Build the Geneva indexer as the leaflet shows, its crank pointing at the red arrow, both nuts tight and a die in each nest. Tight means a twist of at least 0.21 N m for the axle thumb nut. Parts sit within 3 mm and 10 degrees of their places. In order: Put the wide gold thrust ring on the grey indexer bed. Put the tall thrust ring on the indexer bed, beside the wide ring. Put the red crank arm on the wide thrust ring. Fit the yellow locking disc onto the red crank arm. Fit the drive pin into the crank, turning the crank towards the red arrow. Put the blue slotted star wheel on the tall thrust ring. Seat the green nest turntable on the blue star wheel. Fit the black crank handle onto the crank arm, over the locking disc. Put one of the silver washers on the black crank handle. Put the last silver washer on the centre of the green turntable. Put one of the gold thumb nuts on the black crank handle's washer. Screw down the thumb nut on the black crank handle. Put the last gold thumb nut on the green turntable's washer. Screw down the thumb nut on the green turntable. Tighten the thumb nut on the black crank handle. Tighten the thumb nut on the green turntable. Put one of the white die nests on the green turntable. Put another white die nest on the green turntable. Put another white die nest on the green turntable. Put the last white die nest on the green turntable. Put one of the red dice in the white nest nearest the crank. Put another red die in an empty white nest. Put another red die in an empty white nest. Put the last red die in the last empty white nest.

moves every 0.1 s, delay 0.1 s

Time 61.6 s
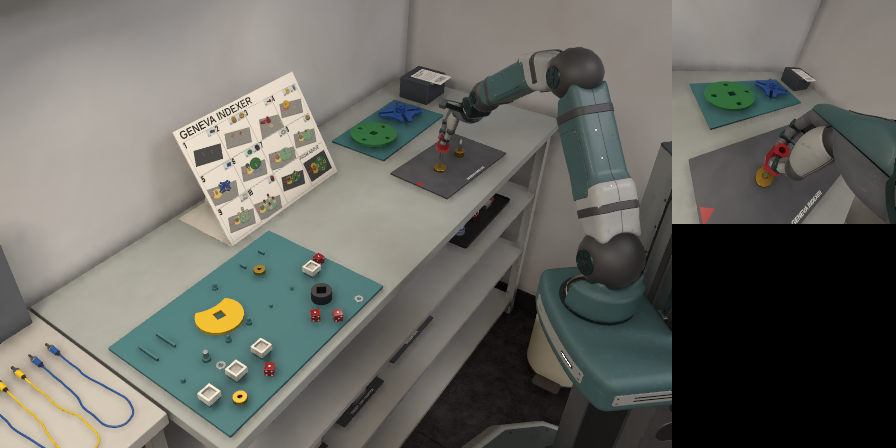C536 R573707634467594507515498599015t515532624i521562625m504562625e609614528

R499504498
R499505500
R500507500
R500508500
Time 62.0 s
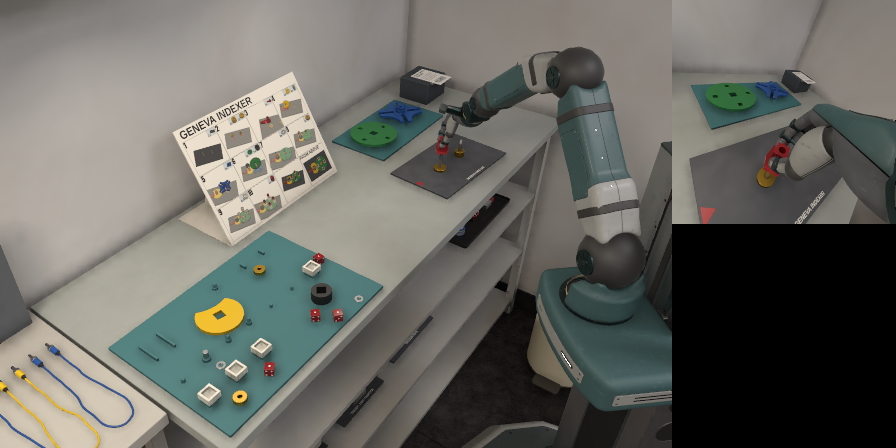C536 R572708634466594510514495599015t515532624i521562625m504562625e609614528

R500507500
R500505500
R501503500
Ri499488496
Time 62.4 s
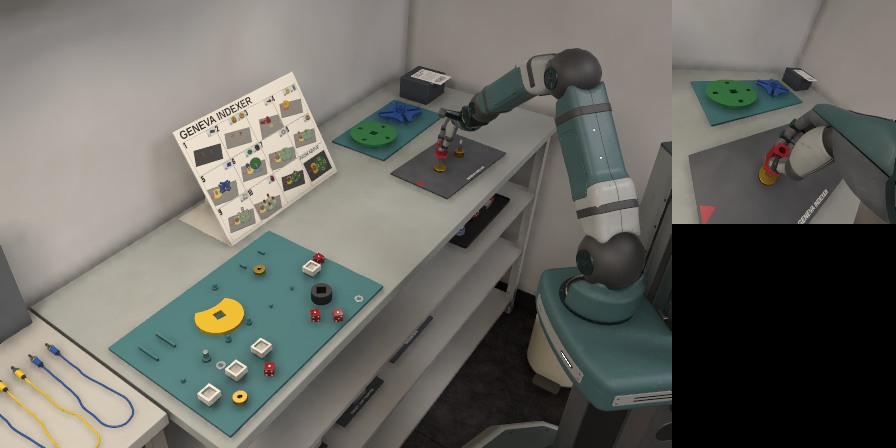C536 R572711634466594510514495599015t515532624i521562625m504562625e608615529

R500500500
hold
hold
hold
R500506500
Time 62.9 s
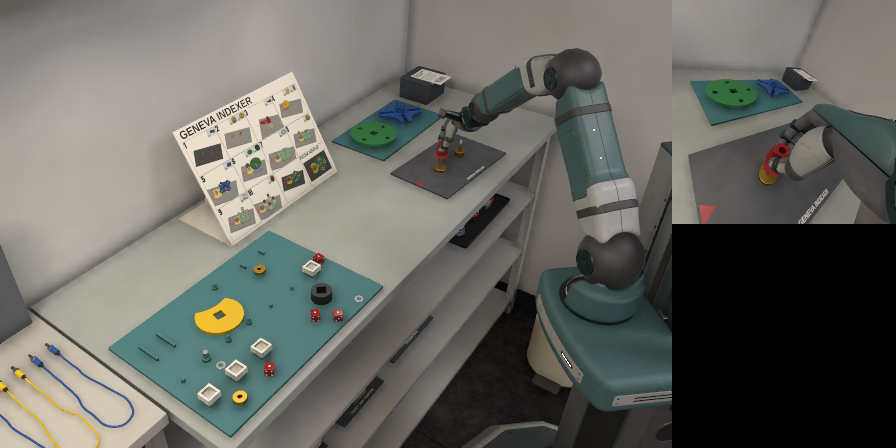C536 R572711634466594510514495599015t515532624i521562625m504562625e608615530

R500513500
R500517500
R501517500
R501514499
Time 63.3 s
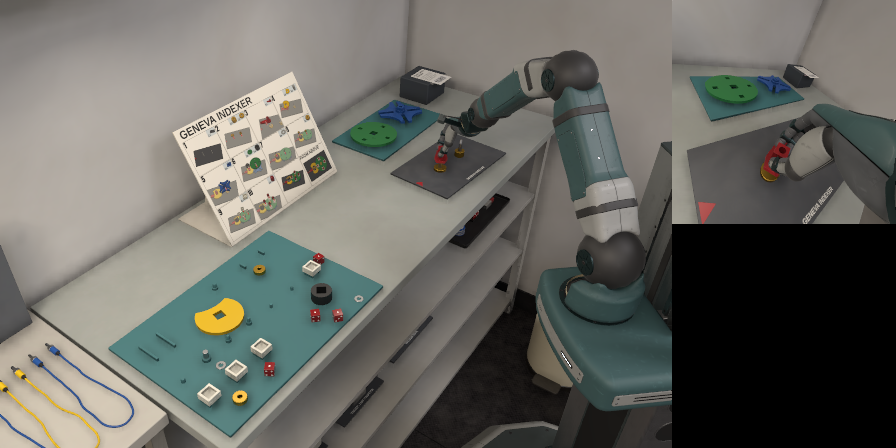C536 R572716634466594510514495599015t515532624i521562625m504562625e608617531

R500510500
R500505500
hold
hold
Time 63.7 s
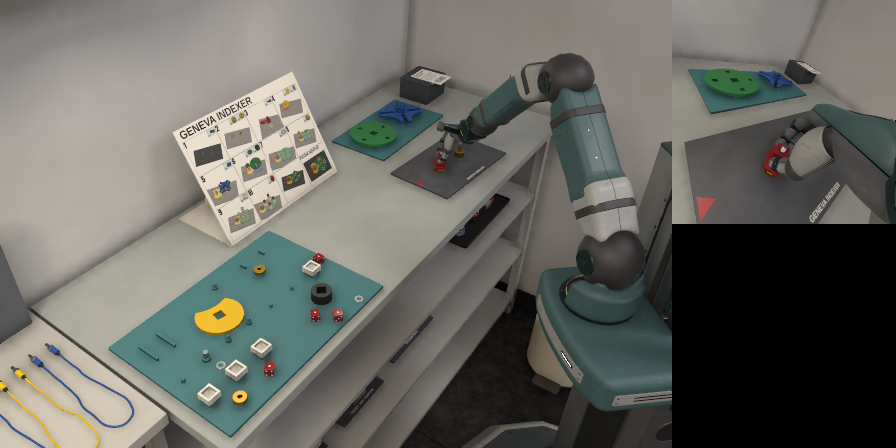C536 R572721634466594510514495599015t515532624i521562625m504562625e607619533

hold
Rt501508498i500494498m500497499
Rt500501500i500500501m500499500
Rt500498500i500502500m500502500
Rt500496500i500504500m500504500
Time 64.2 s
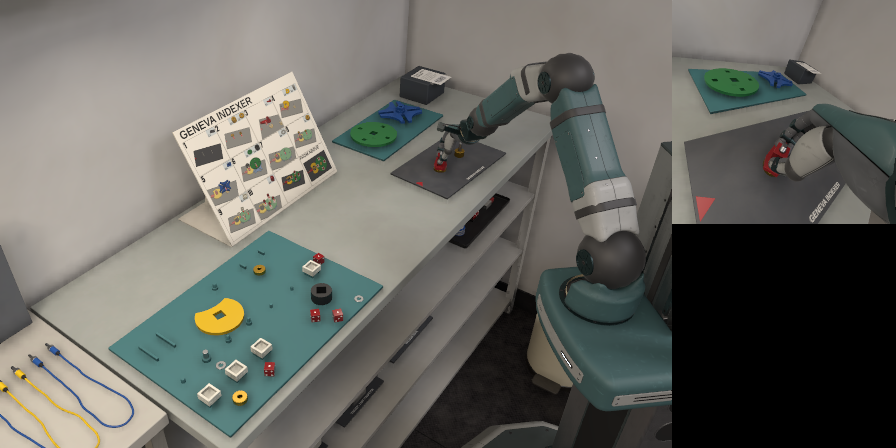C536 R572721634466594510514495599016t515532624i521563625m504563625e607619533

Rt500494500i500506499m500507500
Rt500493500i500506500
Rt500495500i500503500
hold
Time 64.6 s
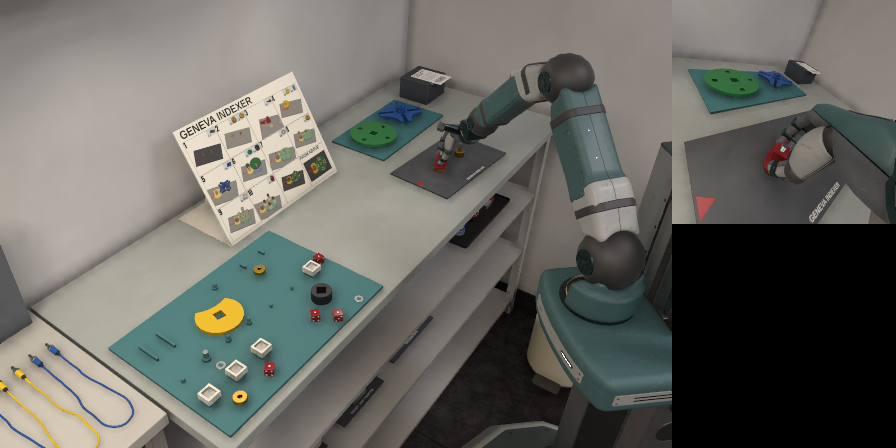C536 R572721634466594510514495599028t515526624i521569625m504569625e607619533

R500495500
R500484500
R501472500500500500500
R502462499
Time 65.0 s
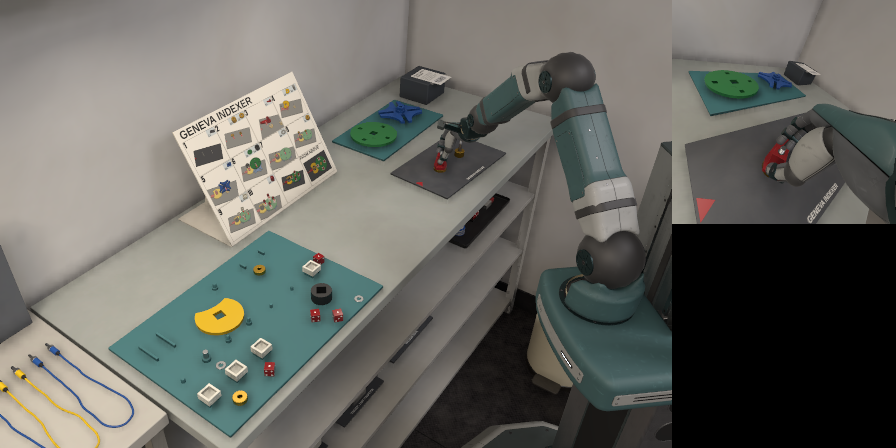C536 R572718634466594510514495599032t515523624i521570625m504570625e608618532

R506465499500501500500
R513477498500502500500
R515490498500502500500
R512496499500502500500
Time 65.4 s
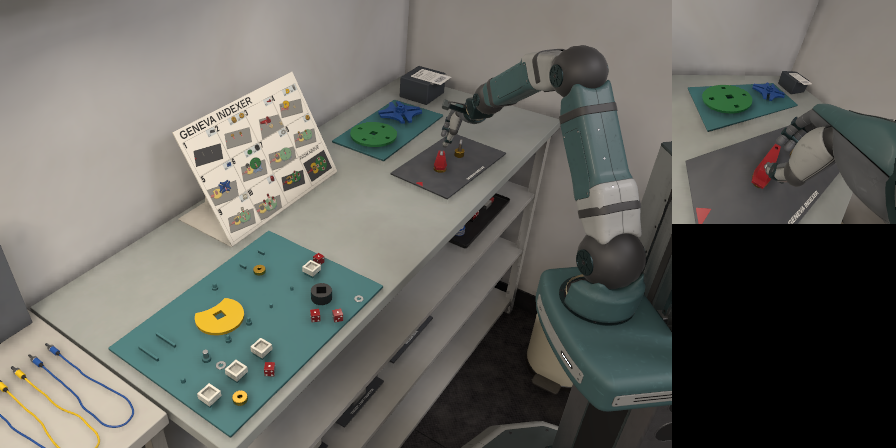C536 R575705634466594511516494599032t515523624i521570625m504570625e610612526

R507498499
hold
hold
hold
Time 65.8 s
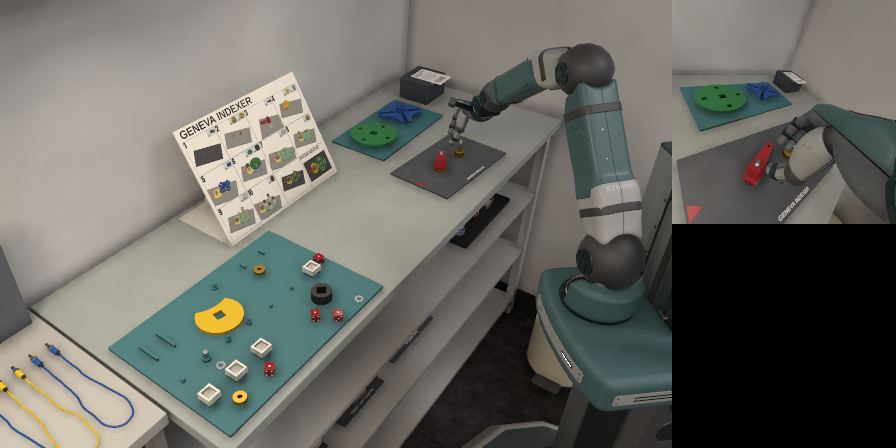C536 R579703633466593512518494598032t515523624i521570625m504570625e611611525

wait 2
Rt505502501i501505501m500501500
Rt527514498i502524500m500514503
Rt547534486i504548491m500541502
Rt547552469i504557479m500560492
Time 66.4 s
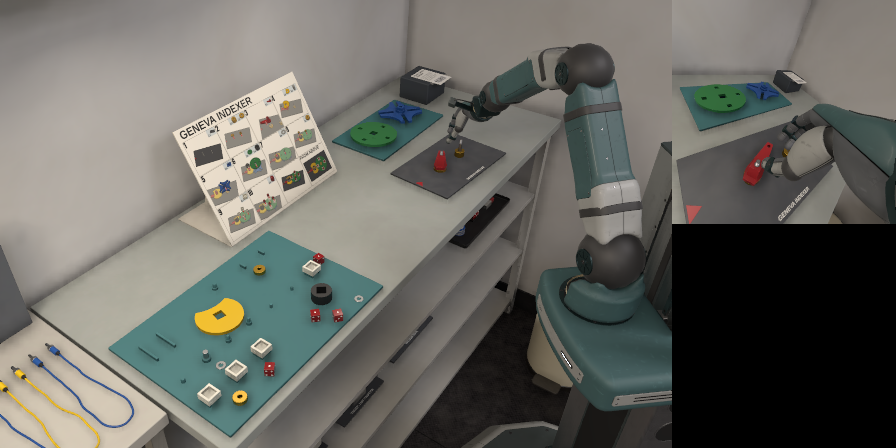C536 R579703633467594512518494598037t532530624i522585626m504579627e611611525

Rt522561457i504544477m501561479
Rt492552462i502526480m501538480
Rt487529478i501512489
Rt491508496i499501499m500503498
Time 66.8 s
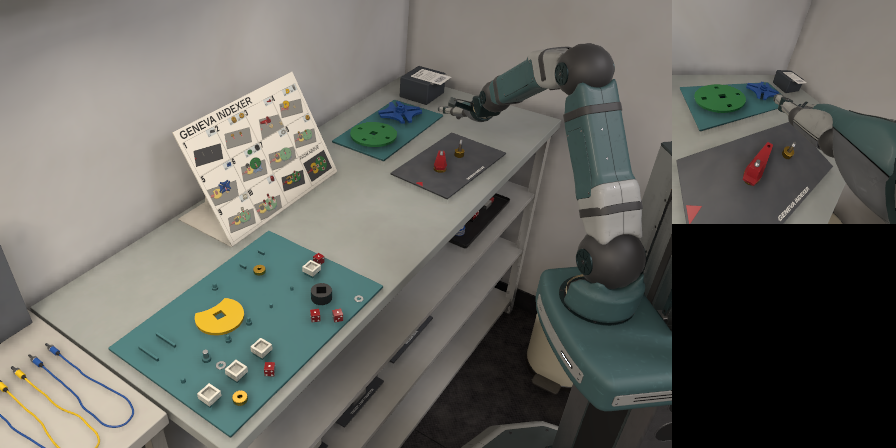C536 R579703633467594512518494598030t564598578i526639601m504646610e611611525

Rt498493506i493477519m499478513
Rt494479513i490445529m499431514
Rt483466511i493419521m501404480
Rt471457501i497434508m503425454
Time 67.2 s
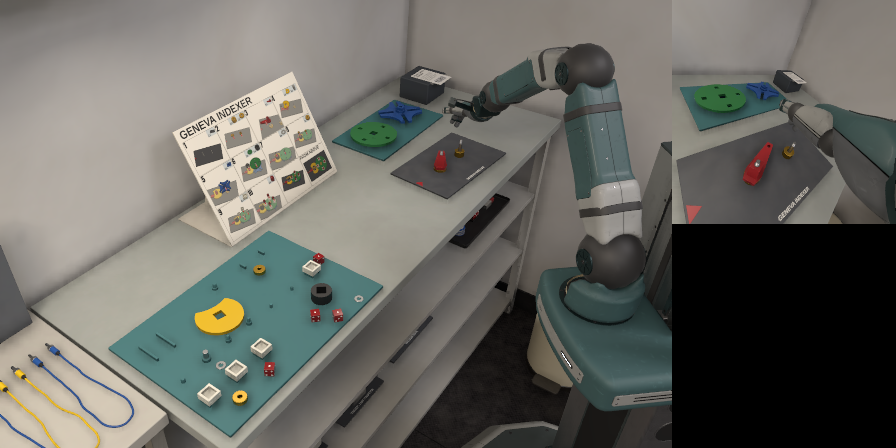C536 R579703633467594512518494598000t555589586i518605624m503599626e611611525

Rt472463494i501462498m502466455
Rt481476493i501488498
Ri500497499m500499492
hold
